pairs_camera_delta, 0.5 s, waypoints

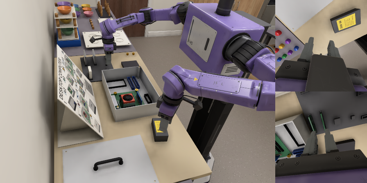R -176 -183 1221, -7 78 62, -22 -62 75, 22. L 106 125 771, -8 77 63, 47 -53 71, 40. Base. Camera 740, 8 -78 -62

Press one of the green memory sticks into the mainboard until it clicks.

R: position x=-14 y=+8 z=+28 rotation rx=+0.7 ry=-3.7 rz=-2.5 | L: position x=+0 y=+0 z=+0 | base forward=+0 left=+0 turn_left=+0.0
